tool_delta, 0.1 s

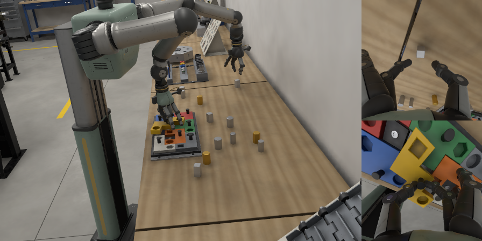R -128 699 1510, 4 100 2, 60 -1 -80, 7, tips 0 -15 143, 23 78 145, 0 10 145, -23 77 145. L 270 667 2041, 0 100 0, 39 0 -92, 42, tips 0 31 145, 23 -103 129, 0 -29 146, -23 -103 129. Base. Camera 772, -4 42 90, 100 9 0

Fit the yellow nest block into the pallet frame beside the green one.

R502500499500500497493t500524487i500500500m500468481r500500500 L500500500500500500501t500501500i500500500m500499500r500500500 B500500500
